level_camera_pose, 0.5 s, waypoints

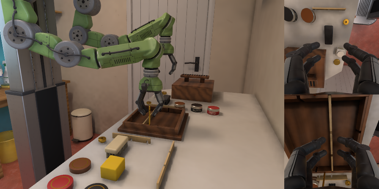R 35 285 780, 0 100 0, -95 0 32, 25, tips 19 -21 147, 18 21 146, -18 21 147, -18 -21 146. L 121 160 1072, 0 100 0, -95 0 32, 55, tips 18 36 147, 18 -36 146, -18 -36 146, -18 35 147. Base. Camera 333, 0 26 97, 100 0 0
R509571445500600500405500532025t500500500i500500500m500500500r500500500 L530540518500600500405500532055t500500500i500500500m500500500r500500500 B500500500

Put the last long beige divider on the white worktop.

R509575445500600500405500532025 L530540518500600500405500532056i500499500
